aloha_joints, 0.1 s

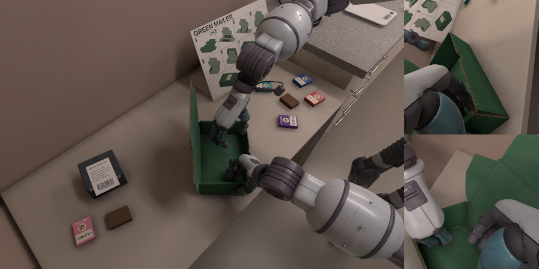R joints 78 25 -80 80 65 -58 22, 769 30 938, -17 0 -98, 81 56 -14, 56, tips 21 20 153, 30 96 155, 6 96 155. L joints 49 34 -46 85 64 -57 -65, 758 157 844, 40 12 -91, -11 99 9, 36, tips 21 -31 153, 30 -88 154, 6 -85 154. Torso joints 554. Base. Camera 870 528 1628, 0 -59 -81, -100 0 0
[0.850, 0.600, -0.797, 1.479, 1.116, -0.999, -1.126, 0.30, 0.021, -0.031, 0.153, 0.030, -0.088, 0.154, 0.006, -0.085, 0.154, 1.368, 0.445, -1.392, 1.394, 1.141, -1.015, 0.391, 0.47, 0.021, 0.020, 0.153, 0.030, 0.096, 0.155, 0.006, 0.096, 0.155, 0.554, 0.000, 0.000, 0.000]

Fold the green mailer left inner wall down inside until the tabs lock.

[0.865, 0.593, -0.824, 1.483, 1.054, -1.024, -1.092, 0.30, 0.021, -0.030, 0.153, 0.030, -0.086, 0.154, 0.006, -0.086, 0.154, 1.372, 0.436, -1.403, 1.403, 1.120, -1.012, 0.476, 0.47, 0.022, 0.020, 0.153, 0.030, 0.096, 0.155, 0.006, 0.096, 0.155, 0.554, 0.000, 0.000, 0.000]
